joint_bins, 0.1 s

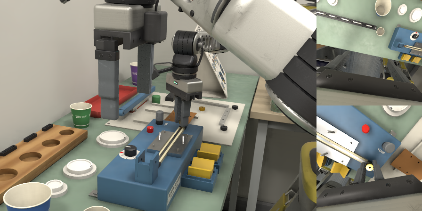R joints 73 32 -82 120 -103 96 41, 340 -78 906, 0 0 -100, 71 -71 0, 21. L joints 157 86 -127 116 -72 115 -147, 302 394 1112, 0 0 -100, 0 -100 0, 110. Torso joints 409. Base. Camera 122 837 1261, 28 -90 -32, -95 -31 4

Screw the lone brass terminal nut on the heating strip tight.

128 128 128 128 128 128 128 83 128 128 128 128 128 128 128 255 128 128 128 128
